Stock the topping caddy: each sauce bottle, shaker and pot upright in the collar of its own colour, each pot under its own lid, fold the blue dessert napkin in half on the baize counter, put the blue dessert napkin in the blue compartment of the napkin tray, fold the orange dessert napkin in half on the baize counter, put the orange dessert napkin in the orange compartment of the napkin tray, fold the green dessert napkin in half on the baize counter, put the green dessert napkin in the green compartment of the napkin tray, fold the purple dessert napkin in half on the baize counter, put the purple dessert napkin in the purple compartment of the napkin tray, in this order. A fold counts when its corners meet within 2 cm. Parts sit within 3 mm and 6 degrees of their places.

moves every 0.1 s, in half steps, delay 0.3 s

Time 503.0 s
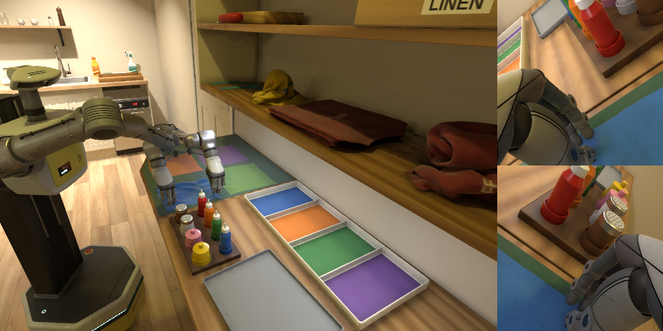C527 R420669490500600499549499413006t517539634i526562635m507562635r489544571e392567447 L464669514500600499451501587006t517461634i525438635m507438635r489457572e391636596

R480492527t498489500i500511500m500511500 L482490527t498511500i500489500m500489500
R480494527t499491500i500508500m500508500 L480490527502502500500t499508500
R482492525i500505500 L480490527
R482492525 L478492525
R480492525502502500500 L480494527
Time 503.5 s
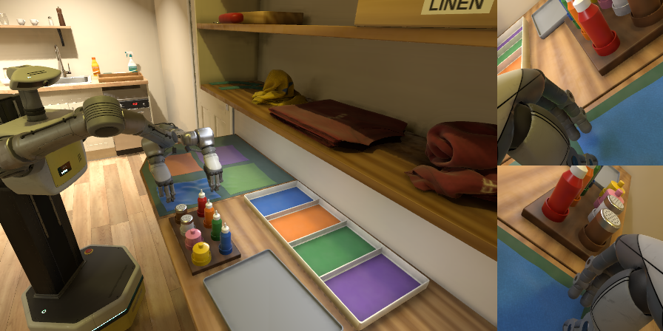C527 R416667495500600499549499413030t515528634i526574635m507574635r489544571e391566452 L460667519500600499451501587030t515473634i525426635m507425635r489457572e389636603

R478492527 L480492525
R480490525 L480490525500502500500
R480492527 L478492525
R482494527 L480494527
R481494523 L481492523
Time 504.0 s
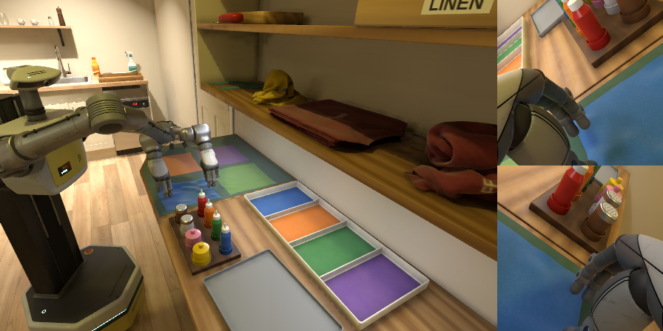C527 R412665502500600500548500412036t514524634i526577635m507577635r489544571e391565457 L455665526500600500452500587036t514476634i525424635m507423635r489457572e385636610

R483494517 L485492519
R487494513 L489496511
R491496509 L493498508
L494498504
hold
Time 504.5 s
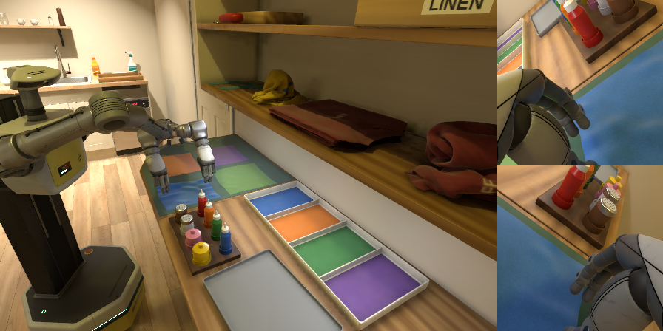C527 R407664509500600500548500412036t514524634i526577635m507577635r489544571e390565462 L451664533500600500452500588036t514476634i525424635m507423635r489457572e382636616

hold
hold
R498504500 L498502498
R500510500 L500508498
R500516498500502500500 L500514498
R498518494 L502516498
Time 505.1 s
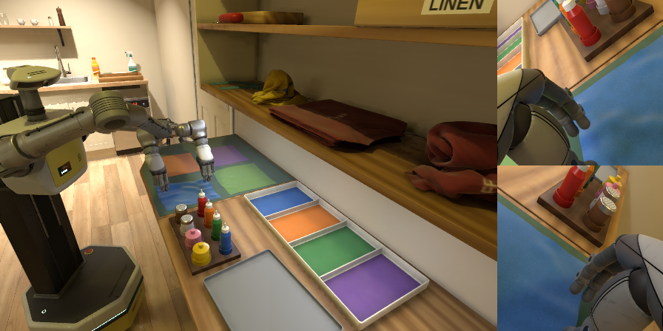C527 R407663510500600500548500412036t514524634i526577635m507577635r489544571e390565463 L450664534500600500452500588036t514476634i525424635m507423635r489457572e381636617

R498522494 L502520498
R500522496 L500520498
R500520496 L500520498
R498518498 L500516498498500500500
R498514498 L500512498
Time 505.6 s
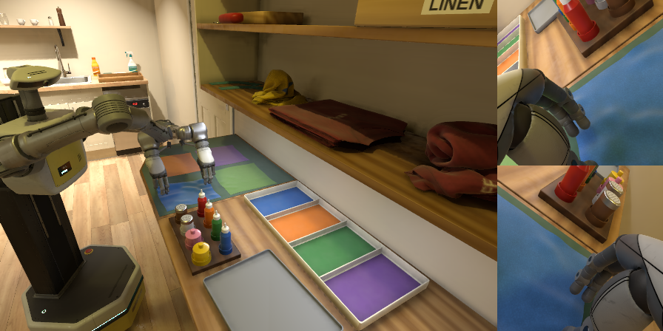C527 R407669509500600500547500412036t514524634i526577635m507577635r489544571e391569464 L451668533500600500452500588036t514476634i525424635m507423635r489457572e381638616

R498508498 L498506498500500500500
hold
L498498496
hold
hold
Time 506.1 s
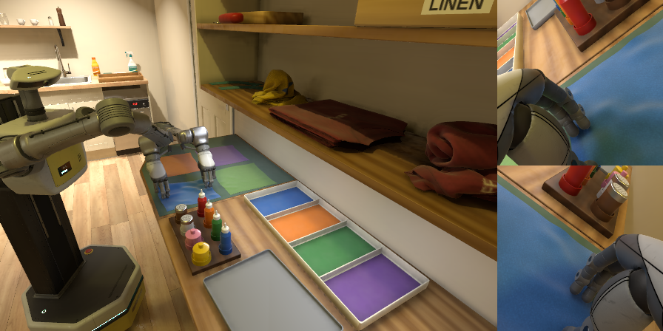C527 R407672509500600500547500412036t514524634i526577635m507577635r489544571e392571464 L451672533499600499452500588036t514476634i525424635m507423635r489457572e380640616

hold
R500502498 L498502498
R498504498 L498504498
R498506498 L498506498
R498506498 L498506498
L498508500
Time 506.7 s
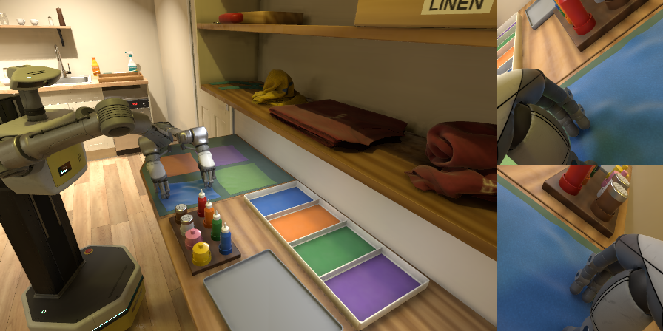C527 R407673509500600500547500412036t514524634i526577635m507577635r489544571e392571465 L451673533500600499452500588036t514476634i525424635m507423635r489457572e380640616

R498504498
L498508498
hold
R498506498m500501500
Rm500501501 Lm499499500
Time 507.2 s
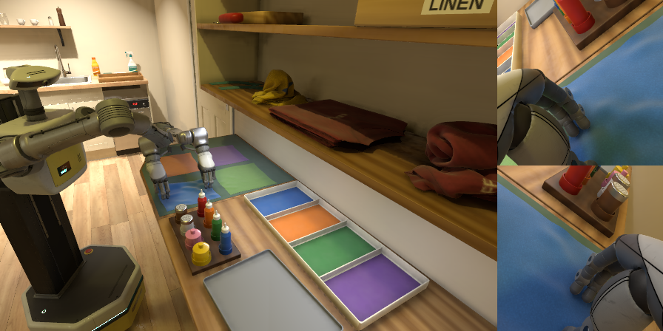C527 R407673509500600500547500412036t514524634i526577635m507577635r489544571e392572465 L451673533500600500452500588036t514476634i525424635m507423635r489457572e380640616

R498504498 L498506498
Li500499501
Rt500500501
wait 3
Rt500499500m501501501 Li501498500
hold
hold
Lt500500501
Rm500502501 Lm501500500
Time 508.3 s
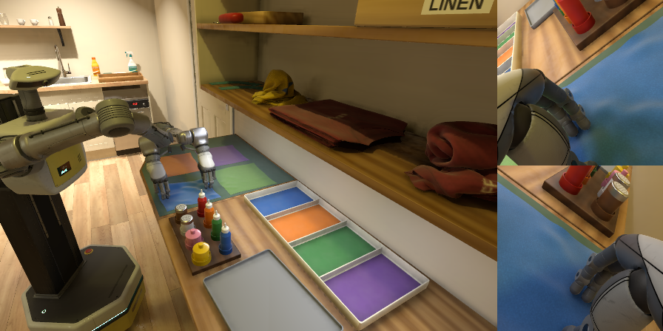C527 R407673509500600500547500412036t514525634i526577635m507577635r489544571e392572464 L451673533500600500452500588037t514476634i526423635m506422635r489457572e380640616

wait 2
Li500501500
L498506500
Rt500499499
hold
Lt500501499
hold
Rt500500501
hold
Ri500499500m500500501 Li499502500m500501500
Rt501503500i500495500m500495500 L498506498t501496500i500505500m500505500
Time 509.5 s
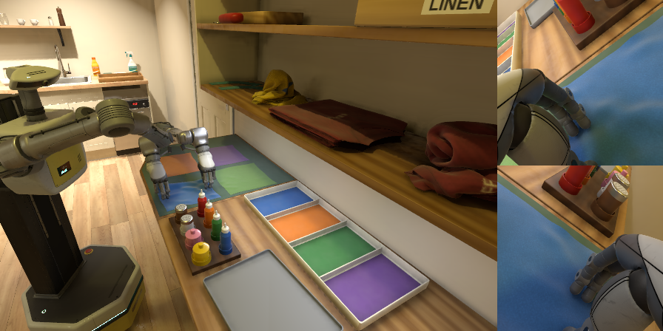C527 R407673509500600499547499412037t514524634i526577635m507577635r489544571e392572465 L451673533500600499452500588037t514476634i526423635m507422635r489457572e380640616

Rt501507500i500492500m500491500 Lt501493501m500508501
R498506498t501506500i500495500m500495500 Lt502489501i500506500
Rt501506500i500495500m500495500 L498508500t501496500i500506500m500505500
Rt501506500i500496500m500496500 L498508498t500502499i500505500m500504499
Rt501506500 Lt501490498i499504499m499505499r500500499
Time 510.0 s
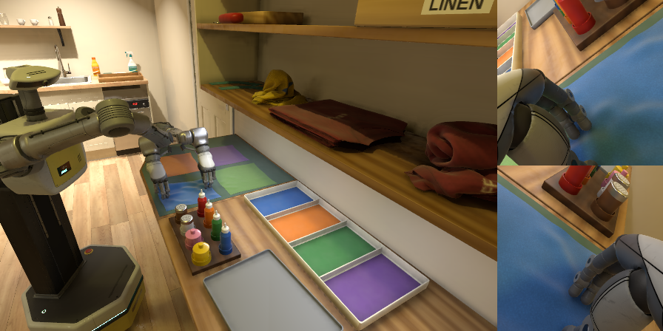C527 R407673509500600500547500412028t515526635i526571635m507571635r489544571e392572465 L451673533500600499452500588029t515474635i526428636m507429636r489457572e380640616

Rt501505499m500499500 Lt502483496i499505498m499507497r500500497
R500504498t502514497i499494499m500495499r500500498 L498506498t502477495i499507498m499508497
Rt502520495i499492498m499492497r500500497 Lt501483495r500500497
Rt502519495i499491498m499492497r500500497 Lt500492498i499504499r500500497
Rt500510497i499493498r500500497 Lt499496499i499503499m500503499r500500497
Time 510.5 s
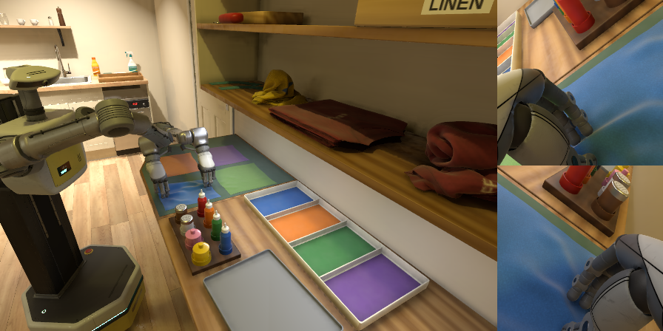C527 R407673509500600500547500412020t515531634i526567635m507567635r489544571e392572464 L451673533500600500452500588006t517459632i525436634m506438633r489456569e380641616

R496502500t499501500i499496499m500499500r500500497 Lt499497500m500502500r500500497
Rt498496501i500499500m500501501r500500497 Lt499500500i500501500r500500497
Rt498495502r500501497 Lt499502501m500500501r500499497
Rt499495502i500500501 Lt499504501i501500501
Rt499496501m501501501 Lt499504502i501499501m501499501r500498499
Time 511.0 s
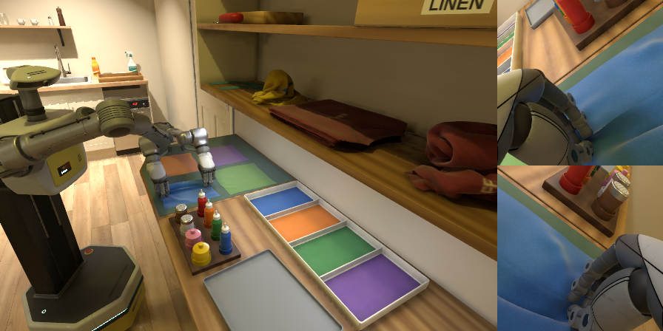C527 R407673509500600500547500412000t518545631i525560634m506560633r489544566e392572465 L451673533500600499452501588001t518456631i525438634m506440633r489456565e380641616

Rt499497501r500500501 Lt499504502r500499501
Rr500500502 Lt499503501r500500502
Ri501501500r500499503 L496504500502500502500i500499501r500501503
Rr500499503 Lr500501503
Lt499502501m500500501r500501503
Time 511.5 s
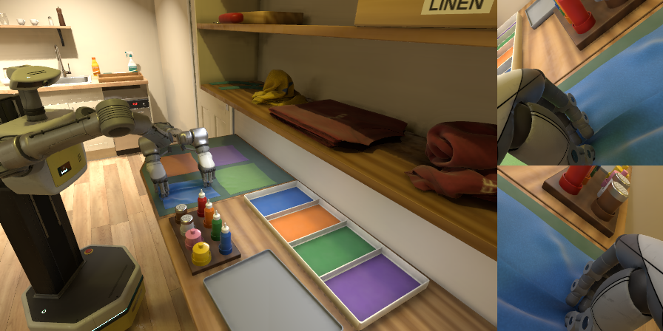C527 R407673509500600500547500412006t517539634i525560635m507562634r489545565e392572465 L451673533500600499452501588005t517459633i525438634m507439634r489455564e380641616

Rt500499501r500500502 Lr500501503
Rm500501501
Rt500499500r500500502 Lr500500502
Rt500504499i499497500m499497500r500500501 L498504498t500495499i500503500m499503499r500500501
Rt501510497i499494499m499494498r500501498 Lt501489496i499506498m499506497r500499498
R498500498t501515495i498492498m499492497r500500497 L498502498t501484494i499508497m499508496r500500497
Rt501513495i499492497r500500497 Lt501487495r500500497
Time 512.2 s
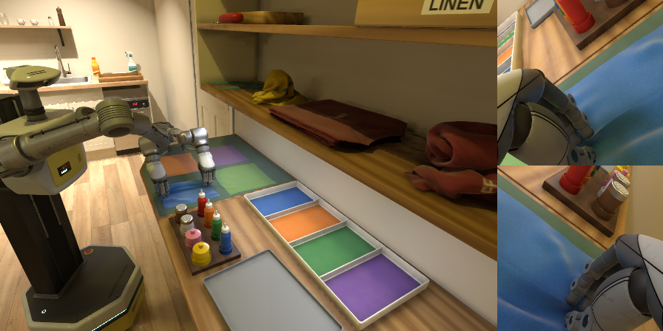C527 R407673509500600500547500412006t517539634i526561635m507562635r489544569e392572464 L451673533499600499452500588007t517461634i525437635m507439635r489456569e380640616

R498498500t500511496m500495498r500500497 L498498500t501489496m500506498r500500497
Rt500511496r500501497 Lt500489496r500500497
R498498498t500511496r500501497 Lt500489496r500499497
Rt500511496m500495498r500501497 Lt500489496r500499497
Rt500511496r500501497 Lt501489496
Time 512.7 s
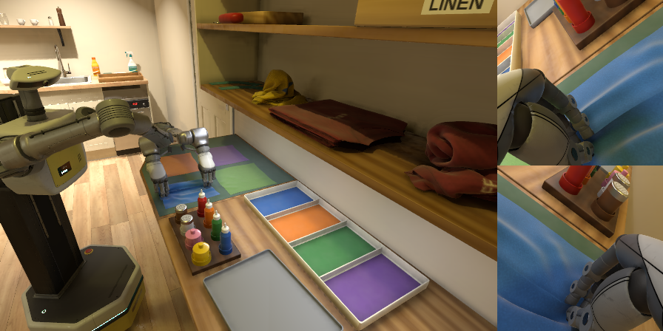C527 R407673509500600500547500412000t518545632i526558635m506557634r489544565e392571465 L451673533499600500452500588000t518456632i525441634m506442634r489456565e380640616

Rt500511496 Lt501489496r500499498
Rt501511496r500501498 Lt501489496
Rt501511496 Lt501489496r499499499
Rt501511496 Lt501489496
Rt501511496 Lt501489496
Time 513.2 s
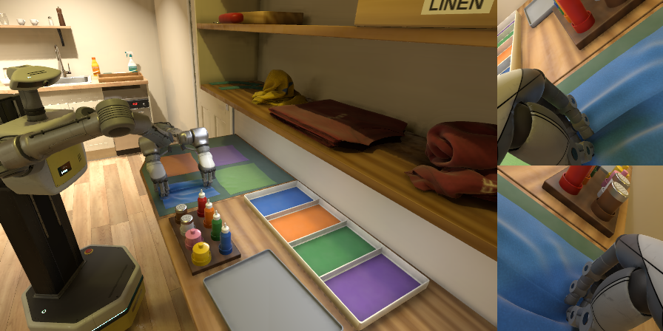C527 R407673509500600500547500412000t518545632i526558635m507557634r489546560e392571464 L451673533499600500452500588000t518456632i525441634m507442634r489454561e380640616

Rt501511496 Lt501489496
R498498498t501511496 L498496498t501489496
R498494498t501511496 L498494498t501489496
R498492498t501511496 L498492500t501489496
R498490498t501511496i498492498 L496490500t501489496
R498488500t501511496 L498486498t501489496
R498486500t501511495i498492497 L498484498t501489496
R498486498t501512496i498492497m499494498 L498482498t501489496
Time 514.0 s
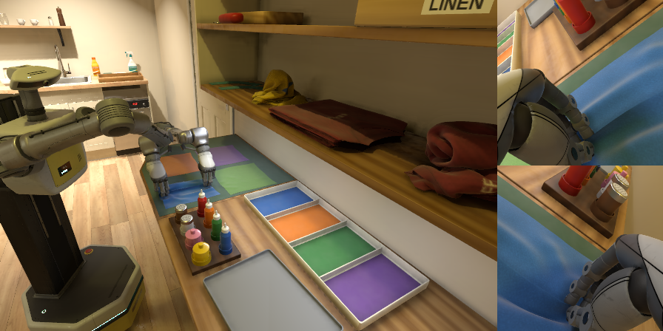C527 R407672509500600500547500412000t518545632i526558635m507557634r489546560e392571464 L451672533499600500452500588000t518456632i525441634m507442634r488454560e380640616

R496484498t501512496 L498482496t501489496
R496482498t501512496 L498482496t501489496
R498480500t501513495m500494497 L498480498t501489496
R500478500t501513495i498491497 L498480500t501489496
R498480498t501513495 L498480498t501489496
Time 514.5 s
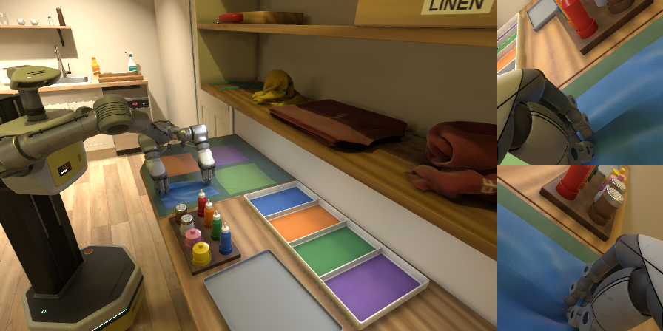C527 R407668509500600500547500412000t518545633i526558636m506556634r489546560e391568463 L451668533499600500452500588000t518456632i525441634m507442634r488454560e381638616

R498488498t501513495 L500484498t501489496
R498494498t501513495 Lt501489496
Rt501513495 Lt501489496i499506498
Rt501513495 Lt501489496
Rt501513495 Lt501489496
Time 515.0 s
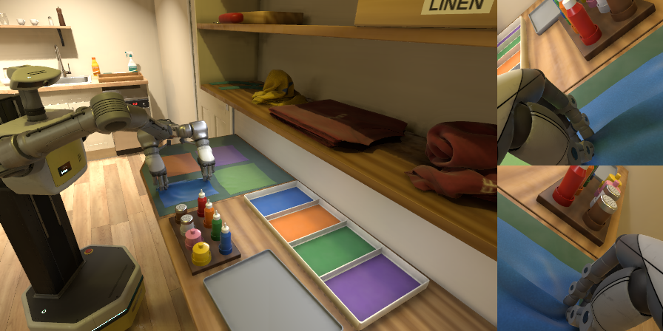C527 R407664509500600500547500412000t518545633i527557636m506556634r489546560e390566462 L451664533499600500452500588000t518456632i525441634m507442634r488454560e382636616

Rt501513495 Lt501489496m500506497
Rt501513495 Lt501489496
Rt501513495 Lt501489496
Rt501513495 Lt501489496
Rt501513495 Lt501489496
Rt501513495 Lt501489496
Rt501513495 Lt501489496
Rt501513495 Lt501489496
R498496498t501513495 L498496498t501489496
R498492498498498500500t501513495 L498492498t501489496
R498484496t501513495 L498484498498498498500t501489496
R498478496498498498500t501513495 L498478500t501489496
R498472496498498498500t501513495 L498474500498498498500t501489496
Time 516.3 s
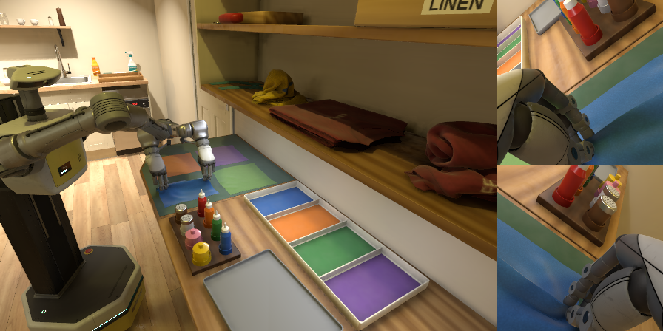C527 R407664509500600499548499412000t518545633i527557636m506556634r489546560e390566462 L451664533499600500452500588000t518456633i525441634m507442634r488454560e382635616

R500468496498496498500t501513495 L498470498496498498500t501489496
R502468494496496498500t501513495 L498468498496496498500t501489496
R502468494t501513495 L500468496496498496500t501489496
R500470494496498498500t501513495 L500468494496498496500t501489496
R499470492496498498500t501513495 L501468492t501489496
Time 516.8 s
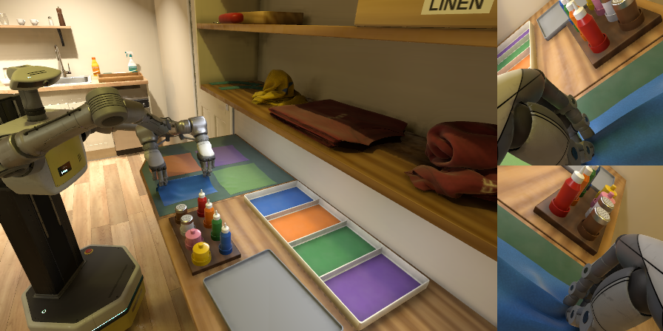C527 R408657508501600497550497413000t518545633i527557636m506556634r489546560e388561461 L451657533501600497450503586000t518456633i525441634m507442634r488454560e382633617

R501470490494500496500t501513495 L501468490496500498500t501489496
R503470490t501513495 L503468490494500496500t501489496
R503472490496500496500t501513495 L503470490494500496500t501489496
R505474486494500496500t501513495 L503472488496500496500t501489496
R505478482t501513495 L505476484t501489496
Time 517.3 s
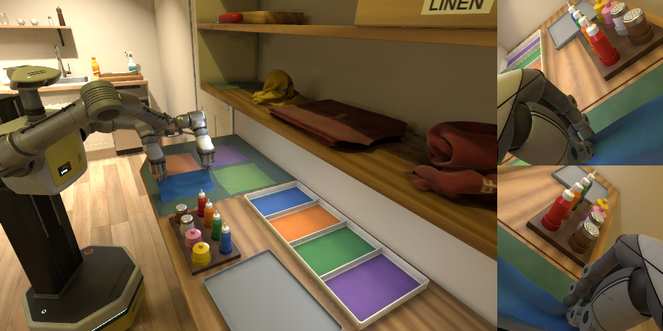C527 R409649507503600493550492414000t518545633i527557636m506556634r489546560e386556461 L452650531503600492449508586000t518456633i525441634m507442634r488454560e383631617

R507484480496500498500t501513495 L507480480498500498500t501489496
R509486477t501513495 L508484475498500498500t501489496
R510488475498500498500t501513495 L510488473498500498500t501489496
R510488473t501513495 L510490473498500498500t501489496
R510490471498500498500t501513495 L510490471498500498500t501489496
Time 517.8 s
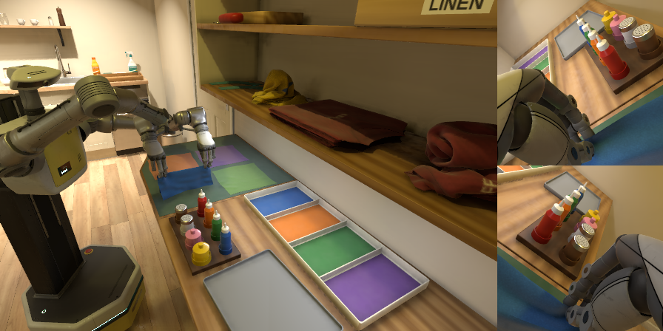C527 R411644502505599489550488414000t518545633i527557636m506556634r489546560e384553458 L454644527505599490450512586000t518456633i525441634m507442634r488454560e385629614

R512490471t501513495e497492484 L510490473498500498500t501489496
R510492475498500498500t501513495m500494497 L511492477498500498500t501489496
R507492480t501513495 L507494482t501489496
R503494488t501513495 L505494488t501489496
R503494492t501513495 L503494492498500498500t501489496
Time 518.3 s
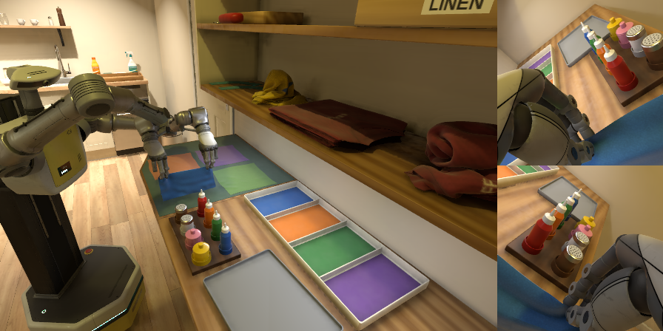C527 R414642496506599488550486415000t518545633i527557636m507556634r489546560e383550453 L458642520506599488450514585000t518456633i525441634m507442634r488454560e389628608

Rt501513495 Lt501489496
Rt501513495 Lt501489496
Rt501513495 Lt501489496
Rt501513495 Lt501489496
Rt501513495 Lt501489496
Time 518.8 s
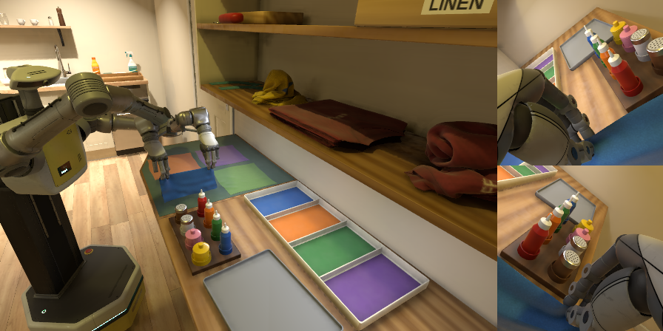C527 R416641494507599488550486415000t518545633i527557636m507556634r489546560e383550451 L459642519507599487450515585000t518456633i525441634m507442634r488454560e389628607

Rt501513495 Lt501489496
Rt501513495 Lt501489496
Rt501513495 Lt501489496
Rt501513495 Lt501489496
Rt501513495 L498498498502500500500t501489496
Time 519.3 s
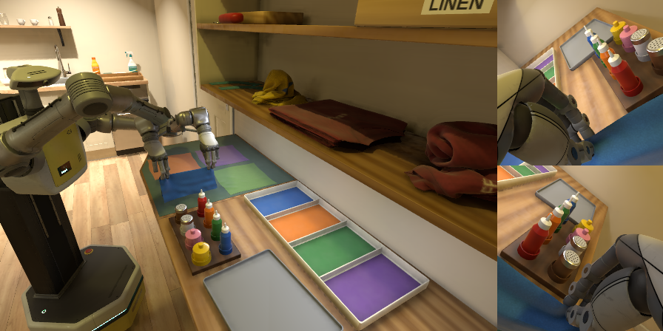C527 R416641494507599487550486415000t518545633i527557636m507556634r489546560e383550452 L459642519507599487450515585000t518456633i525441634m507442634r488454560e389628607

Rt501513495 Lt501489496
Rt501513495 Lt501489496
Rt501513495 Lt501489496
Rt501513495 Lt501489496
Rt501513495 Lt501489496
Rt501513495 Lt501489496
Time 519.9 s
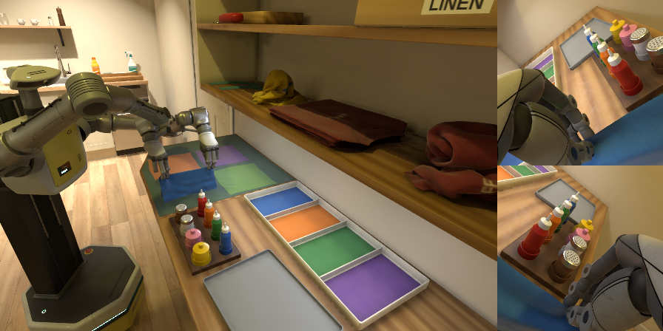C527 R416641494507599487550486415000t518545633i527557636m507556634r489546560e383550452 L459642519507599487450514585000t518456633i525441634m507442634r488454560e389628607

Rt501513495 Lt501489496
Rt501513495 Lt501489496
Rt501513495 Lt501489496
Rt501513495 Lt501489496
Rt501513495 Lt501489496
Rt501513495 Lt501489496
Rt501513495 Lt501489496
Rt501513495 Lt501489496
Rt501513495 Lt501489496
Rt501513495 Lt501489496
Rt501513495 Lt501489496
Rt501513495 Lt501489496
Rt501513495 Lt501489496
Rt501513495 Lt501489496
Rt501513495 Lt501489496
Rt501513495 Lt501489496
Rt501513495 Lt501489496
Rt501513495 Lt501489496
Rt501513495 Lt501489496
Rt501513495 Lt501489496
Rt501513495 Lt501489496
Rt501513495 Lt501489496
R496500498t501513495 L496500498t501489496
R494504502t501513495 L496504502t501489496
R494510504t501513495 L494508506t501489496
R493514508t501513495 L493512508t501489496
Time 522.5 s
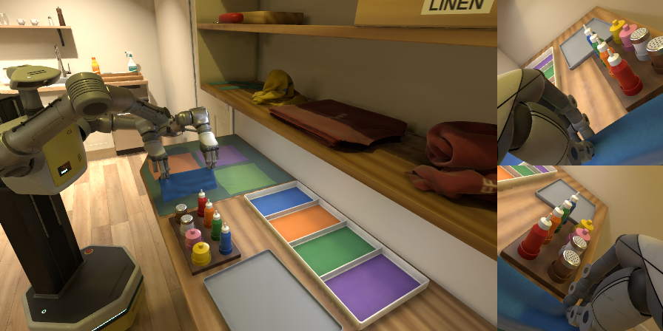C527 R415641494507599487550486415000t518545633i527557636m507556634r489546560e383550452 L459642519507599487450514585000t518456633i525441634m507442634r488454560e389628607

R489518511t501513495 L491514511t501489496
R487518515t501513495 L491514515t501489496
R485516517t501513495 L489514517502500502500t501489496
R485514519t501513495 L489512521t501489496
R485512521t501513495 L487512521t501489496
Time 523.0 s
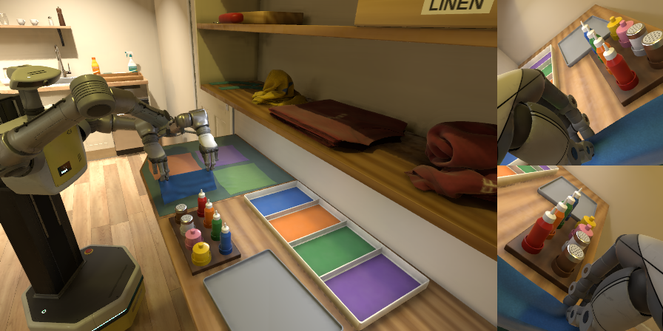C527 R414645497507599487550486415000t518545633i527557636m507556634r489546560e384553455 L457645521507599487450514585000t518456633i525441634m507442634r488454560e387631609

R485510521t501513495 L487510523t501489496
R485508521t501513495 L485508523t501489496
R485508521t501513495 L483508523t501489496
R483508521t501513495 L483508523t501489496
R483508523t501513495 L485506523t501489496
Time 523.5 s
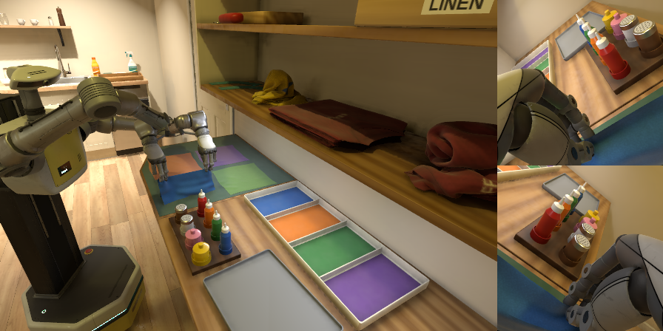C527 R410649503507599487550486415000t518545633i527557636m507556634r489546560e385555461 L454649528506599488450513585000t518456633i525441634m507442634r488454560e384632615

R484508525t501513495 L483508523t501489496
R485508523t501513495 L483508523500500500500t501489496
R485508523t501513495 L483508523t501489496
R485508523t501513495 L483508521t501489496
R483508523t501513495 L485508523t501489496
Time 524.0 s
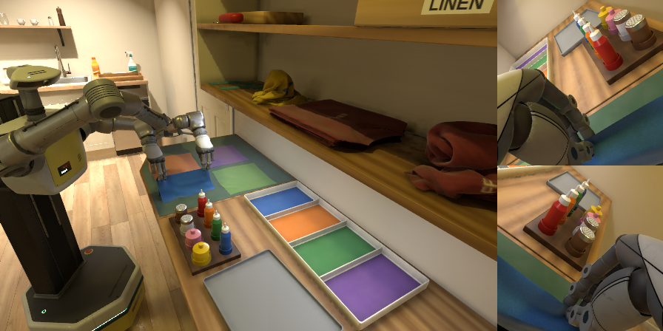C527 R407651509507599487550486415000t518545633i527557636m507556634r489546560e385558468 L451651534506599488450514585000t518456633i525441634m507442634r488454560e379634621

R483508523t501513495 L485508523t501489496
R485510523t501513495 L487508521t501489496
R485510521t501513495 L487510521t501489496
R485512521t501513495 L487514521t501489496
R485514519t501513495 L489514521502500500500t501489496
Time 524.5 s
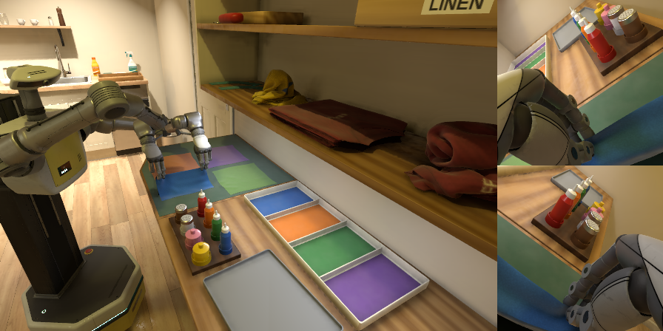C527 R403654516507599487550486415000t518546633i527557636m507556634r489546560e385560474 L447654540507599488450514585000t518456633i525441634m507442634r488454560e374636626

R485516517502500500500t501513495 L489514521t501489496
R485516515t501513495 L489514519502500502500t501489496
R485518517502498502500t501513495 L487514519t501489496
R487518517502498502500t501513495 L487516519502500502500t501489496
R489518517504500502500t501513495 L489516519t501489496
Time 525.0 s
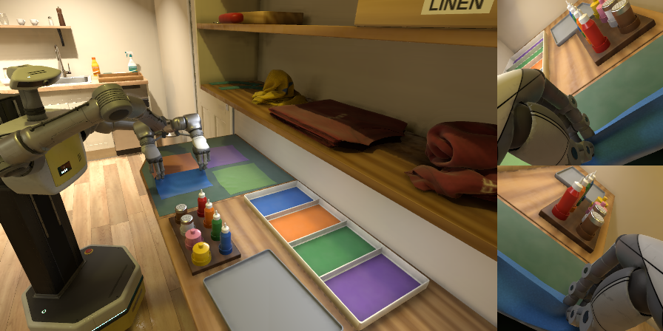C527 R400658521507599488550486414000t518546633i527557636m507556634r489546560e385564480 L444658546506599489450513585000t518456633i525441634m507442634r488454560e369637631

R489516515t501513495 L491516515502500500500t501489496
R491512511t501513495 L493514510502500500500t501489496
R492508505t501513495 L494508506502500502500t501489496
R496504502t501513495 L494502502t501489496
Rt501513495 Lt501489496
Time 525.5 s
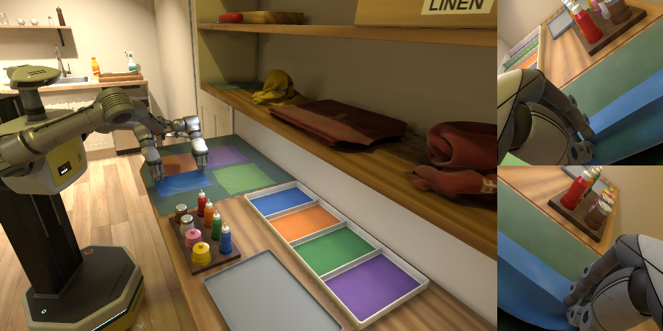C527 R398663526505599490550488414000t518546633i527557636m507556634r489546560e385568484 L442663551505599490449511586000t518456633i525441634m507442634r488454560e365638634

Rt501513495m499493497 Lt501489496
Rt501513495 Lt501489496
Rt501513495 Lt501489496
Rt501513495 Lt501489496
R496498498t501513495 L498498500t501489496
R494500502t501513495 L498500502t501489496
R494500506502500500500t501513495 L496500506t501489496
R493500508t501513495 L495500510t501489496
R491500509t501513495 L493500512t501489496
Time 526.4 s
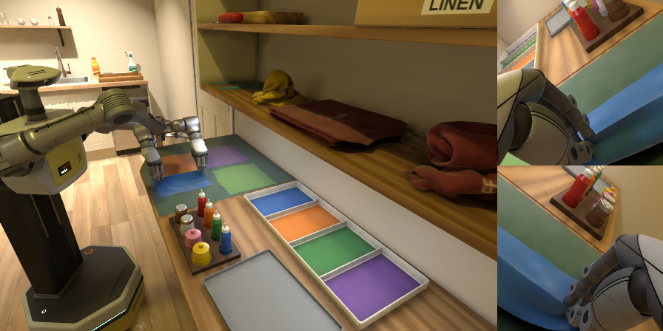C527 R397664526505599490550488414000t518545633i527557636m507556635r489546560e385568485 L441663551504599491449510586000t518456633i525441634m507442634r488454560e365638634

R491502511t501513495 L491502513500500498500t501489496
R491502515t501513495 L491504513t501489496
R489502515t501513495 L491502513t501489496
R489502515t501513495 L491502513t501489496
R489504515502498500500t501513495 L491502513t501489496
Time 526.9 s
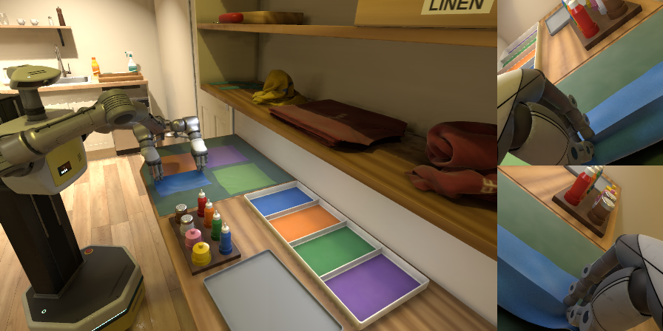C527 R396664529505599491550489414000t518545633i527557636m507556635r489546560e384569487 L440664555505599491449511586000t518456633i525441634m507442634r488454560e362638637

R489504515t501513495 L491502513t501489496
R491502513t501513495 L491500513t501489496
R493500508t501513495 L493500510t501489496
R494500506t501513495 L494500506t501489496
Rt501513495 L496500502t501489496
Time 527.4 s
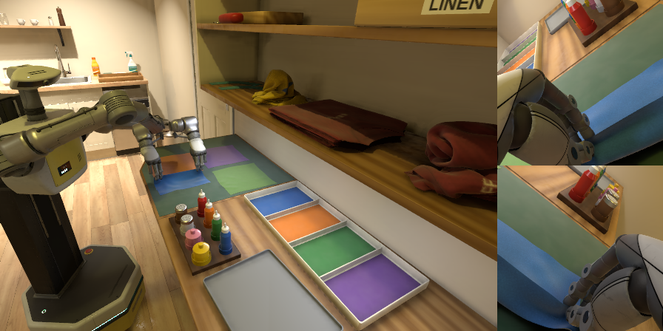C527 R394665534505599491551490415000t518545633i527557636m507556635r489546560e383571491 L438665558505599490449511586000t518456633i525441634m507442634r488454560e358638639

R496498500t501513495 L498498500t501489496
Rt501513495 Lt501489496
Rt501513495 Lt501489496
Rt501513495 Lt501489496
Rt501513495 Lt501489496
R496502500500500502500t501513495 L498500500502502502500t501489496
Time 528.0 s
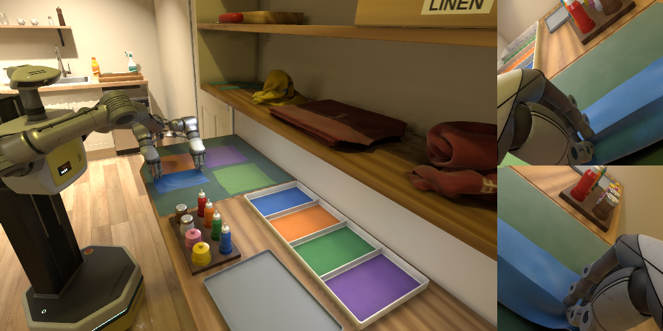C527 R393666535505599491551490415000t518545633i527557636m507556635r489546560e383571492 L437666560505599490449511586000t518456633i525441634m507442634r488454560e357638640

R494504502502502502500t501513495 L496504500504502502500t501489496
R492506505504502504500t501513495 L494506502506500502500t501489496
R492508505506500504500t501513495 L492508505506500504500t501489496
R494510504506500504500t501513495 L494510504506500504500t501489496
R494510502506500504500t501513495 L494510502506500504500t501489496
R496510500506500504500t501513495 L496510500506500504500t501489496
R496510498506500504500t501513495 L496508500506500504500t501489496
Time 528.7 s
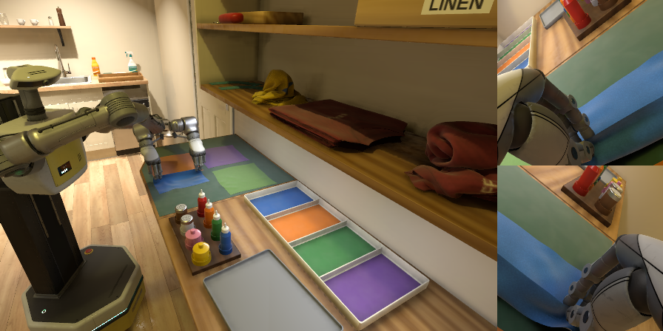C527 R392668537503600494551494414000t518545633i527557636m507556635r489546560e384573491 L436668561503600494450506586000t518456633i525441634m507442634r488454560e358637640

R498508498t501513495 L498506500t501489496
R498504500502500502500t501513495 L498502500504500502500t501489496
Rt501513495 Lt501489496
R498498498502500500500t501513495 Lt501489496
Rt501513495 Lt501489496
